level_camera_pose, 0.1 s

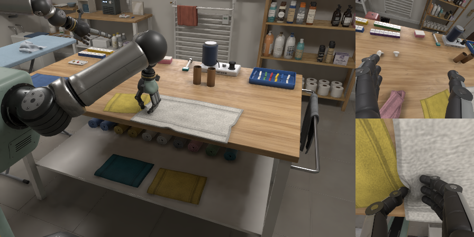R -144 603 1112, -9 99 3, 93 10 -37, 24, tips 0 -23 145, 23 18 147, 0 19 146, -23 20 146. L -404 356 1387, 49 55 68, 86 -20 -46, 126, tips 0 76 145, 23 -74 147, 0 -74 147, -23 -74 147. Camera 1466, 0 51 86, 100 1 0
R464651528491599503593510463024t500500500i500500500m500500500r500500500 L399589597549555568586480454126t500500500i500500500m500500500r500500500

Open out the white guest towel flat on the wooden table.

R465651528477597509590525464016t500505500i500495500m500496501r500496501 L399589597549555568587480454126
